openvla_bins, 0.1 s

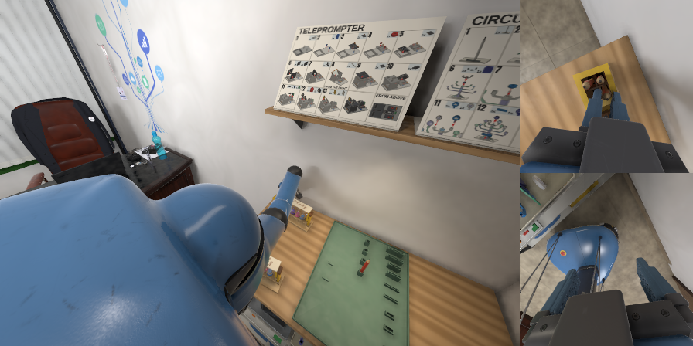R 278 725 293, 0 82 57, 50 50 -71, 94. L 144 132 1029, -11 59 80, 94 -20 28, 17. Base. Head 60 35. Camera 1610, 0 -82 -57

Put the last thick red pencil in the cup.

128 128 128 128 128 128 255 128 127 127 128 128 128 49 128 128 128 128 128
